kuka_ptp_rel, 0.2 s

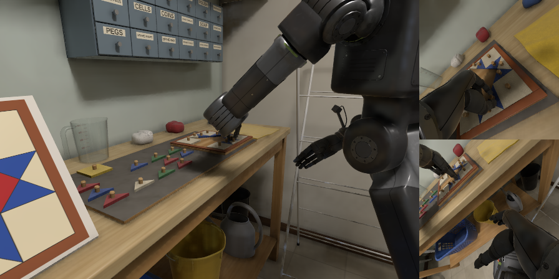R joints -16 26 -28 118 43 -46 57, 255 -9 -9, -21 87 -45, 91 0 -42, 96, tips 15 -12 123, 21 106 124, 4 106 125, -13 107 122, -28 104 102. L joints 39 26 -53 97 9 -96 78, 505 172 44, 0 0 -100, -84 -54 0, 4, tips 16 -32 125, 16 -59 126, 6 -44 68, -10 -41 61, -22 -40 55. Torso joints 396. Base. Camera -390 665 305, 88 -39 -26, -41 -91 -1

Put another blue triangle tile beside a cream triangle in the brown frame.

L: GRIP(12.5)
L: SET_thumb({thumb_x -1.1, thumb_y 3.6, thumb_z -0.5})
L: SET_index({index_x -1.0, index_y -6.3, index_z -1.1})
L: SET_middle({middle_x 0.1, middle_y -0.1, middle_z 0.9})
L: SET_ring({ring_x 0.0, ring_y -0.6, ring_z 1.0})
L: SET_little({little_x -0.3, little_y 0.1, little_z 1.5})
